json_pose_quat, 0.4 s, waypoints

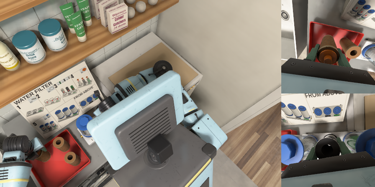R 497 9 149, 39 5 -92, 13 -99 0, 55. L 510 382 150, 0 0 -100, -1 -100 0, 56. Base. Camera 85 157 1164, 31 -34 -89, -66 -75 6
{"right": {"position": [0.497, 0.009, 0.149], "rotation": [0.011, -0.978, -0.066, -0.199], "gripper": 0.055}, "left": {"position": [0.510, 0.382, 0.150], "rotation": [0.001, 1.000, -0.005, 0.000], "gripper": 0.056}, "base": [0.000, 0.000, 0.000]}

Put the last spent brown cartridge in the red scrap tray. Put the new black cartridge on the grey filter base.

{"right": {"position": [0.496, 0.008, 0.144], "rotation": [0.012, -0.977, -0.068, -0.200], "gripper": 0.046}, "left": {"position": [0.510, 0.381, 0.151], "gripper": 0.046}}
